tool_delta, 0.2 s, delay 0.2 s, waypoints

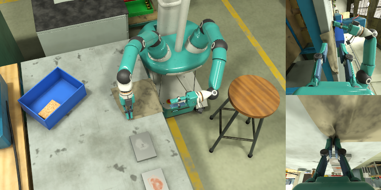R -59 1339 768, 9 91 -40, 96 3 28, 6. L 177 1354 850, -95 0 -30, -5 -98 17, 30. Camera 2222, 1 83 56, 100 -1 0

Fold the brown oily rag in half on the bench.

R500500501501500500495 L500499500500500500500
